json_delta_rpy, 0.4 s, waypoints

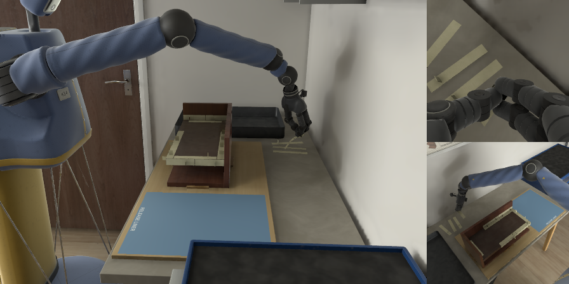R 1066 146 120, 26 26 -93, 66 -75 -2, 0, tips 0 -6 175, 15 5 177, -15 4 177. Base. Camera 815 -1462 649, -6 94 -34, 100 7 0

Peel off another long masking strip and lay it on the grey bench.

{"arm": {"position": {"x": -36.8, "y": 0.1, "z": -50.1}, "rotation": {"roll": 0.0, "pitch": 8.0, "yaw": 0.7}, "thumb": {"thumb_x": 0.0, "thumb_y": 1.5, "thumb_z": 0.0}, "index": {"index_x": 0.0, "index_y": -1.0, "index_z": 0.0}, "middle": {"middle_x": 0.0, "middle_y": -1.0, "middle_z": 0.0}}}
